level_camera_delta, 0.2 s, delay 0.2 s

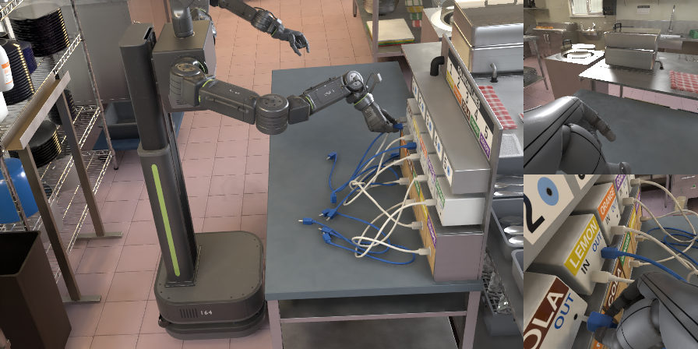R 334 978 1690, 74 61 28, 0 41 -91, 3, tips 13 29 104, 13 52 105, 5 37 53, -9 36 47, -18 35 43. L 81 950 2282, 41 76 -50, -78 0 -63, 17, tips 13 -19 104, 13 -60 105, 5 -37 62, -8 -34 56, -18 -33 50. Base. Camera 1178, -5 55 83, 100 9 0

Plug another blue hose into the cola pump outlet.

R500500500500500500497t504525488i505474488m500500500r500500500l500500500 L500500500500500500500t500500500i500501500m500500500r500500500l500500501 B500500500
